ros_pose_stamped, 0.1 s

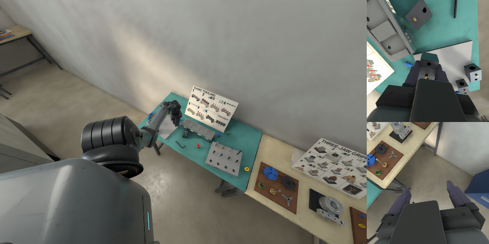R 531 -295 1162, 61 -12 -79, -4 -99 11, 94. L 262 675 971, -1 3 -100, -98 -17 1, 40. Base. Head 76 56. Camera 177 69 1856, 14 55 -83, 97 -24 0
right_pose: {position: {x: 0.5311, y: -0.2950, z: 1.1620}, orientation: {x: 0.945, y: -0.002, z: 0.322, w: 0.061}}
right_gripper: {position: 0.0940}
left_pose: {position: {x: 0.2623, y: 0.6755, z: 0.9708}, orientation: {x: -0.766, y: 0.643, z: 0.014, w: 0.008}}
left_gripper: {position: 0.0399}
base: {forward: 0.0000, left: 0.0000, turn_left: 0.000}
head: {pan: 1.327, tilt: 0.972}

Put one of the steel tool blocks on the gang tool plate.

right_pose: {position: {x: 0.5312, y: -0.2943, z: 1.1619}, orientation: {x: 0.945, y: -0.002, z: 0.322, w: 0.060}}
left_pose: {position: {x: 0.2767, y: 0.6712, z: 0.9753}, orientation: {x: -0.811, y: 0.585, z: 0.015, w: 0.012}}
left_gripper: {position: 0.0005}
base: {forward: -0.0001, left: 0.0000, turn_left: 0.000}
